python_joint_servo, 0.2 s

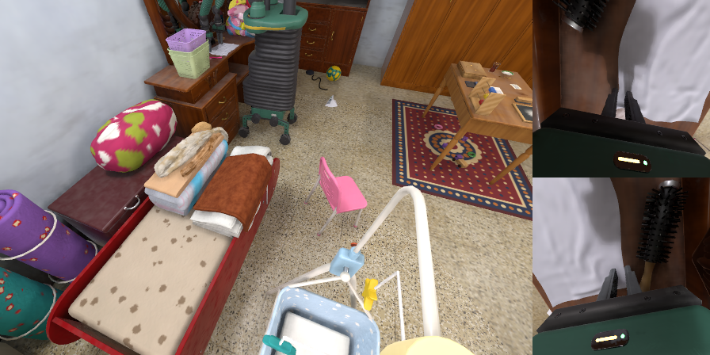R joints 10 71 17 81 -30 33 -61, 551 -182 791, 0 0 -100, 99 -12 0, 18. L joints -11 78 14 62 -20 42 -68, 576 30 790, 0 0 -100, -99 12 0, 17. Torso joints 730. Base. Camera -514 2032 1579, 17 -63 -76, -96 -26 1
right.servo_j([0.168, 1.244, 0.294, 1.405, -0.528, 0.569, -1.065])
right.gripper.move(0.018)
left.servo_j([-0.188, 1.364, 0.238, 1.077, -0.354, 0.740, -1.184])
left.gripper.move(0.017)
torso.move(0.730)
base.move(0.000, 0.000, 0.000)

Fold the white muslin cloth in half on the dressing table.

right.servo_j([0.168, 1.237, 0.292, 1.419, -0.529, 0.562, -1.061])
right.gripper.move(0.015)
left.servo_j([-0.188, 1.355, 0.237, 1.101, -0.358, 0.727, -1.184])
left.gripper.move(0.014)
